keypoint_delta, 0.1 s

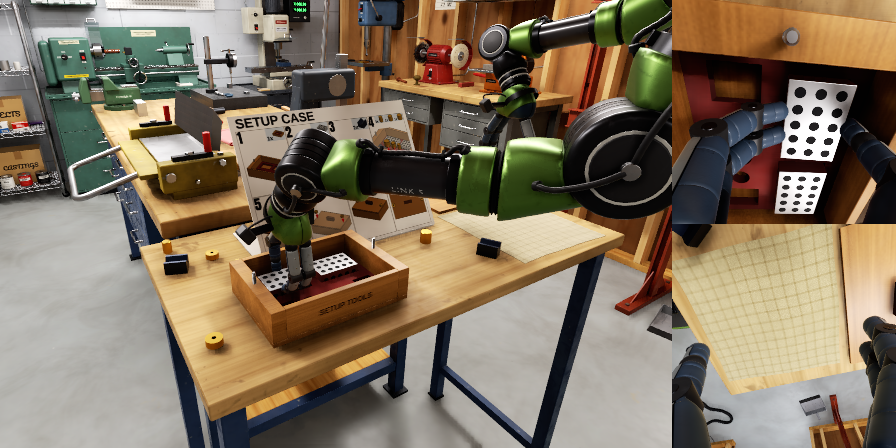R 381 266 950, 0 100 0, -36 0 93, 126, tips 0 -75 146, 12 74 147, -12 74 147. L -73 390 622, -1 100 4, -53 -4 85, 45, tips 0 56 144, 12 -5 143, -12 -5 143. Base. Camera 427, 0 41 91, 100 0 0

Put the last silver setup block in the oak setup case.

R500500500 L500498499491500514508501488t500514499i500487503m500490502 B500500500
